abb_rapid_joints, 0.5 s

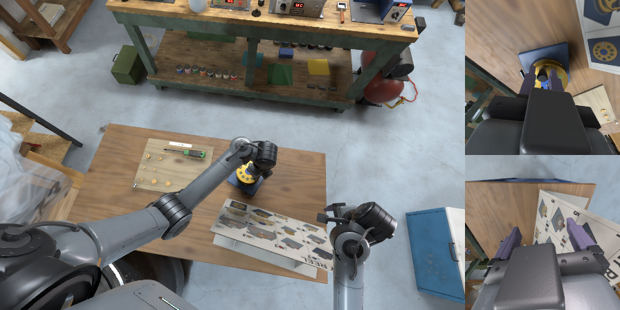R joints 1 16 -19 113 40 -114 40, 401 -246 199, 0 0 -100, -86 -52 0, 94. L joints 19 -6 -14 71 -57 -91 -46, 476 50 104, 0 -1 -100, -89 47 0, 29. Torso joints 654. Base. Camera 210 27 912, 33 18 -93, 47 -88 0
T_ROB_R: MoveAbsJ [1.0,15.6,-18.5,112.6,40.3,-113.8,40.1], vmax, fine, tool0;
T_ROB_R: g_MoveTo 94.0;
T_ROB_L: MoveAbsJ [19.1,-6.2,-14.4,70.6,-56.5,-90.9,-45.6], vmax, fine, tool0;
T_ROB_L: g_MoveTo 28.5;
Set_torso [653.7];
Set_base [0.0,0.0,0.0];

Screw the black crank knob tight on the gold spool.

T_ROB_L: MoveAbsJ [14.7,-6.1,-17.7,76.5,-30.3,-92.3,-13.9], vmax, fine, tool0;
